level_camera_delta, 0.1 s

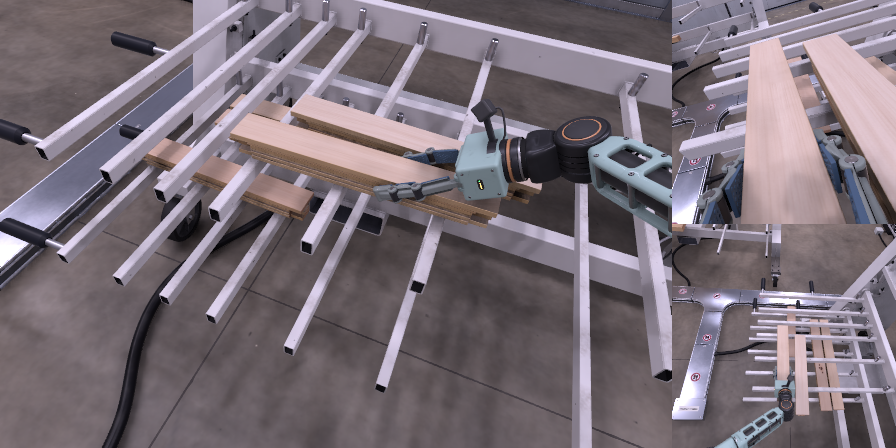R 131 484 536, -79 52 31, 36 -1 93, 65. Camera 744, 5 75 66, 100 -7 0

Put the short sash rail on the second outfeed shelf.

R501505499500500499491
